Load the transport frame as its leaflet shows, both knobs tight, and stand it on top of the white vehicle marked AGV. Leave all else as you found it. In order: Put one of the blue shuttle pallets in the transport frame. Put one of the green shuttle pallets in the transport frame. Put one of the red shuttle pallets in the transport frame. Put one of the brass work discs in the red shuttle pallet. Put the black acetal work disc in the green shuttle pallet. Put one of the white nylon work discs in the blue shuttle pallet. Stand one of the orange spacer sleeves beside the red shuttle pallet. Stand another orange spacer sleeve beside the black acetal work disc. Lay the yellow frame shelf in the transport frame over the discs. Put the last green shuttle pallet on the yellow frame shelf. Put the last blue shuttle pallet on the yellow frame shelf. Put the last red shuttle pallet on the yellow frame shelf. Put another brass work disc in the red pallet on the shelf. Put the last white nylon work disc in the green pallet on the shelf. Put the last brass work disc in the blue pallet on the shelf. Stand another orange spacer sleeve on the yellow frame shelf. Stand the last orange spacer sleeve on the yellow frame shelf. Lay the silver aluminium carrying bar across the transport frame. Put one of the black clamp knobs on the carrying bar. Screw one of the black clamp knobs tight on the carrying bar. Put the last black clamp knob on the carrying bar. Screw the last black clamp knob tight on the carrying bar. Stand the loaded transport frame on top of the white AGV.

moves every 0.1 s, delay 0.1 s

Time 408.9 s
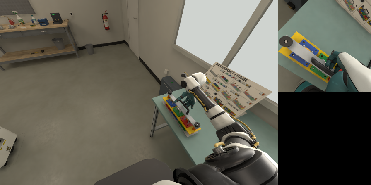C545 R571649366444580478574560529088t516480620i523580605m505584611r487579606l463617593e592606288 E478545

R485498494l500501499
hold
hold
Rl500499500
hold
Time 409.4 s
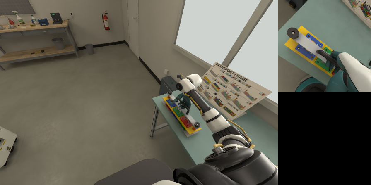C545 R566649365444580478574560529088t516480620i523580605m505584611r487579606l463618591e591607288 E478545

hold
R498498499l499503497
R497498499l499503497
Rl499503497
hold
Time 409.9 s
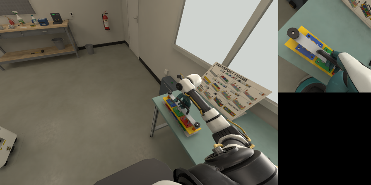C545 R565648365444580478574560529088t516480620i523580605m505584611r487579606l463617592e591608288 E478545

hold
R499495500l500500499
R499491500
R499488500
R499486499l499503497
R499483499l501503496
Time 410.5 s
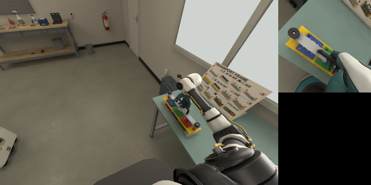C545 R565647364443579477573562528089t516480620i523582605m505584611r487581607l464616593e591606288 E478545

R499481499501500498500l500503497
R500479499501500498500l499501498
R502474499501499498500
R503469498500498499500
R504466498500496499500
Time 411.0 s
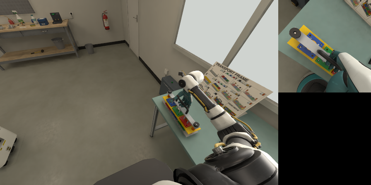C545 R564641363439576476570565528090t516480620i523585606m505584611r487583607l463617593e596600288 E478545

R506467496500492499500
R507469495501489498500
R508475494501487497500
R508478494501486496500
R508481493501486496500
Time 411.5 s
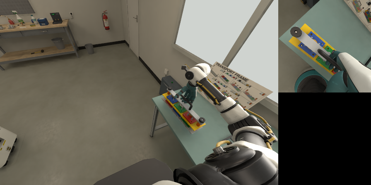C545 R566630362440572465562569538091t516480620i523586606m505584611r487583607l463617593e600592290 E478545

R508481493502485496500
R508481493502486496500
R507481493503486496500
R507481493503486496500
R507481494503486496500
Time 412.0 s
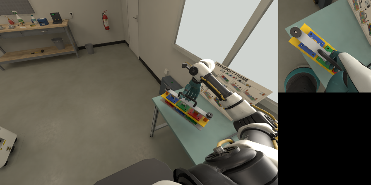C545 R570625358451572451550569552091t516480620i523586606m505584611r487584607l463617593e603586290 E478545

R506482495502488496500
R505483495503490496500
R504486496503492497500
R503487497503494497500
R501489498503497497500
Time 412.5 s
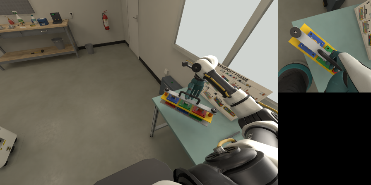C545 R573621356461571442539570560091t516480620i523586606m505584611r487584607l463617593e604584291 E478545

hold
hold
hold
hold
hold
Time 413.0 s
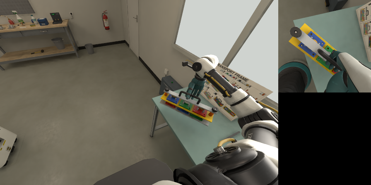C545 R573621356462571441538570560091t516480620i523586606m505584611r487584607l463617593e604584291 E478545

hold
hold
hold
hold
hold
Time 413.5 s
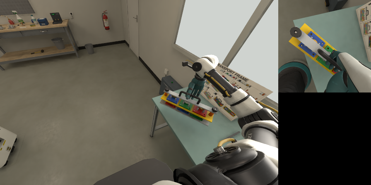C545 R573621356462571441538570560091t516480620i523586606m505584611r487584607l463617592e604584291 E478545

B500500502
B500500507
B500500514
B500500521
B500500529
B500500537
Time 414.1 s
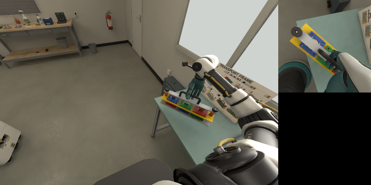C545 R573621356462571441538570560091t516480620i523587606m505584611r486584607l463617592e603584292 E478545

R499491501504499497500 B500500544
B500500550
R500492500 B500500556
B500500561
B500500567
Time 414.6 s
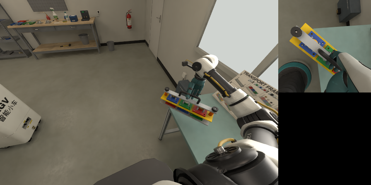C545 R573621356462571441538570560091t516480620i523586606m505584611r486584607l463617592e602584293 E478545

R500491499 B500500572
B500500576
B500500580
B500500583
B500500585
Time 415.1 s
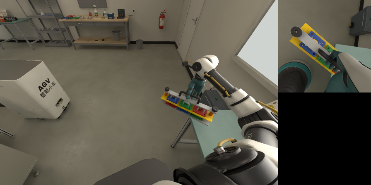C545 R573621356462571441538570560091t516480620i523586606m505584611r486584607l463618592e602584294 E478545

Rl500501499 B500500586
B500500587
R500491499 B500500588
B500500588
B500500586
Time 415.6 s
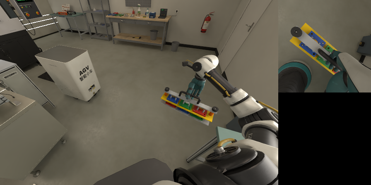C545 R573621356462571441538570560091t516480620i523587607m505584611r487584607l463618592e602584294 E478545

B500500584
B500500583
B500500580
B500500575
B500500571
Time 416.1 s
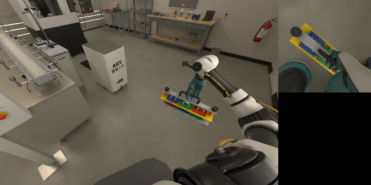C545 R573621356462571441537570560091t516480620i523586607m505584611r487584607l463618592e603584293 E478545

B500500568
B500500562
B500500556
B500500549
B500500543
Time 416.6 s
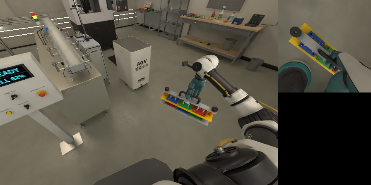C545 R573621356462571441537570560091t516480620i523586607m505584611r487585607l463618592e603584292 E478545

B500500536
B500500528
B500500522
B500500514
hold
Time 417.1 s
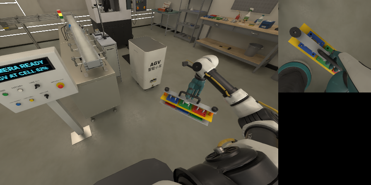C545 R573621356462571441537570560091t516480620i523586607m505584611r487585607l463618592e604584291 E478545

hold
hold
R499497497500500500500
hold
R498496499
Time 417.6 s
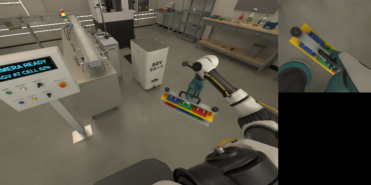C545 R573622355460568439536573558091t516480620i523587607m505584611r486584607l463618592e603586292 E478545

hold
hold
B502497502
B506490505
B511481510
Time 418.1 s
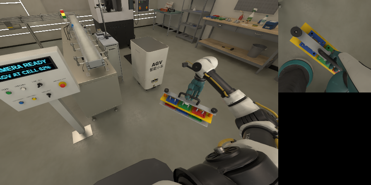C545 R573622355460568438536573558091t516480620i523587607m505584611r486584607l463618592e604586293 E478545

B517471514
B523462519
B528454522
B531449525
B534444527
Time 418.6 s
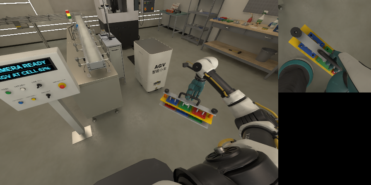C545 R574622356460568438535573558091t516480620i523586607m505584611r486584607l463618592e605586296 E478545

B536442529
B536441529
B536442529
B534445528
B532448526
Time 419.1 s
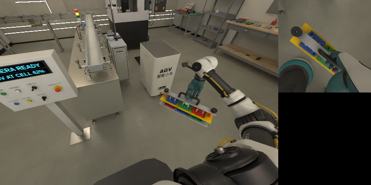C545 R572622355460568438535573558091t516480620i523587607m505584611r486584607l463618592e604586295 E478545

B527454522
B523460519
B518470515
B513479511
B506489505
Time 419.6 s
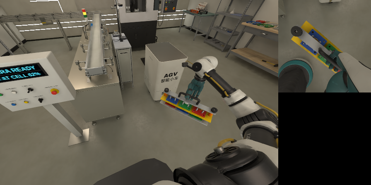C546 R572622354460568438535573558091t516480620i523587607m505584611r486585607l463618592e602585290 E478545

hold
B500500500
R502491497 B501500501
B501499501
B502497501
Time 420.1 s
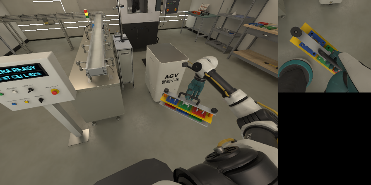C545 R573621355461568438536573558091t516480620i523587607m505584611r487584607l463618592e604585292 E478545

R501494504 B502497501
B502496502
B502496502
B503495502
B503495502
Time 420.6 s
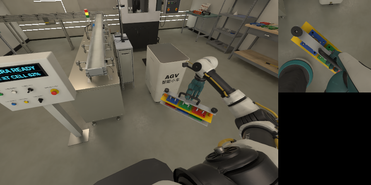C545 R573622355460568438535573558091t516480620i523587607m505584611r486585607l463618592e603585291 E478545

B503495503
B503495503
B504494503
B504493503
B504492504
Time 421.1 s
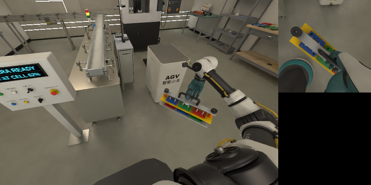C545 R573622355460568438535573558091t516480620i523587607m505584611r486584607l463618592e603586292 E478545

B504492504
B505492504
B505492504
R499491499 B505491504
B505491504
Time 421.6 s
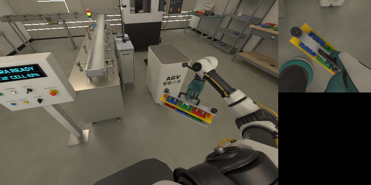C545 R573622355460568438535573558091t516480620i523587607m505584611r486584607l463618592e603585291 E478545

B505491504
B506491505
B506490505
B506490505
B505490505
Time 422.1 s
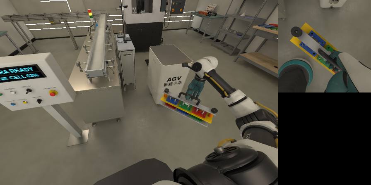C545 R573622355460568438536573558091t516480620i523587607m505584611r486584607l463618592e604585292 E478545

B505490505
B506490504
B506490504
B506491505
B506490505
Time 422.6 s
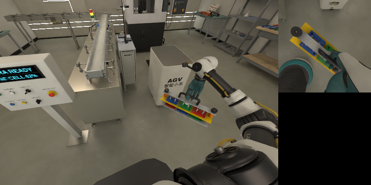C545 R573622355460568438535573558091t516480620i523587607m505584611r486584607l463618592e603585292 E478545

B506490505
B506490505
B505491505
B505491504
B505491504
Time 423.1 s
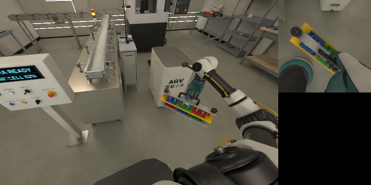C545 R573622355460568438535573558091t516480620i523587607m505584611r486584607l463618592e604585291 E478545

B505491504
B505491505
B505491504
B505492504
B505493504
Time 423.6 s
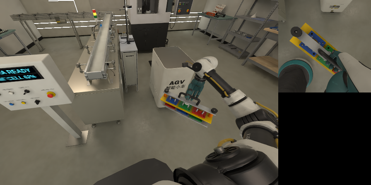C545 R573622355460568438535573558091t516480620i523587607m505584611r486584607l463618592e603585292 E478545

B504493504
B504493503
B504493503
B504494503
B503495503
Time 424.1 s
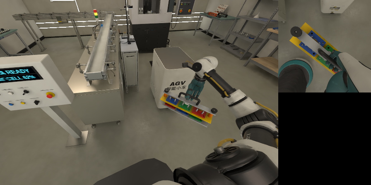C545 R573622355460568438535573558091t516480620i523587607m505584611r486584607l463618592e604585292 E478545

B503495502
B502495502
B502496502
B502497502
B502497501
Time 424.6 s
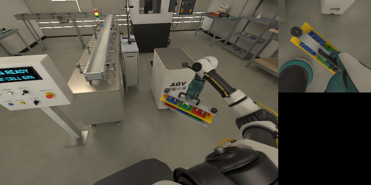C545 R573622355460568438535573558091t516480620i523587607m505584611r486584607l463618592e603585291 E478545

hold
B501499501
hold
B501499500
B503495502
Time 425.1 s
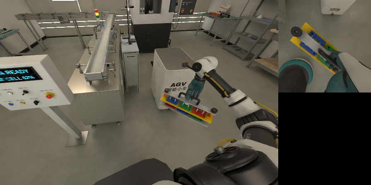C545 R573622355460568438535573558091t516480620i523587607m505584611r486585607l463618592e603585291 E478545

B508486507
B515474513
B522463518
B528454522
B531448525
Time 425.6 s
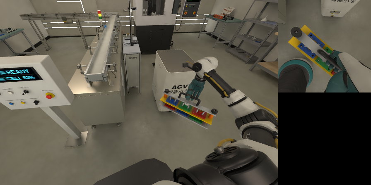C545 R574622356460568439535573558091t516480620i523586607m505584611r487583607l463618592e606586297 E478545

B534444527
B534445528
B532448526
B528454523
B523461519
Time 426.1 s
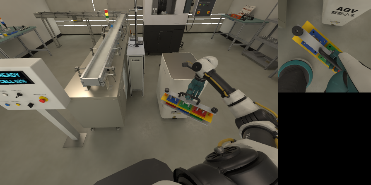C546 R572622355460568438535573558092t516480620i523588607m505584611r486585607l463618592e603585293 E478545

B517472514
B510482509
hold
B500496502
B500492503
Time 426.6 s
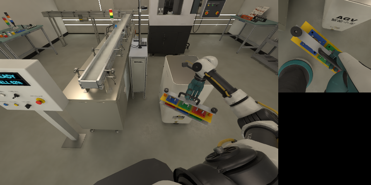C546 R572622354460568438535573558091t516480620i523587606m505584611r487585607l463618592e603584289 E478545

B500486506
B500480508
B500475510
B501470513
B501466515
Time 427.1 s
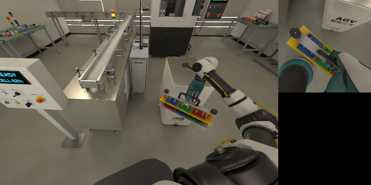C545 R574622355460568438535574558091t516480620i523586607m505584611r487584608l463618592e605586293 E478545

B501462516
B500459517
B500456519
B500454520
B501452520
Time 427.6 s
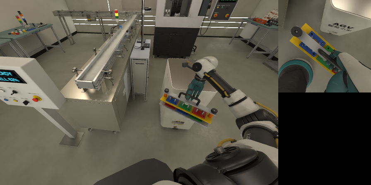C545 R573622355460568438535573558091t516480620i523587607m505584611r486584607l463618592e606585293 E478545

B501450521
B501450522
B501450522
B501451521
B501451521
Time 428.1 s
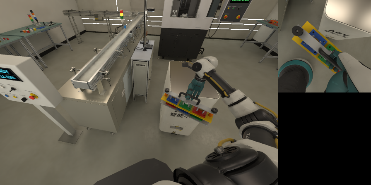C545 R573622355460568438535573558092t516480620i523588606m505584611r486584608l463618592e605585293 E478545

B501454520
B501456519
B501459517
B501462516
B500466514
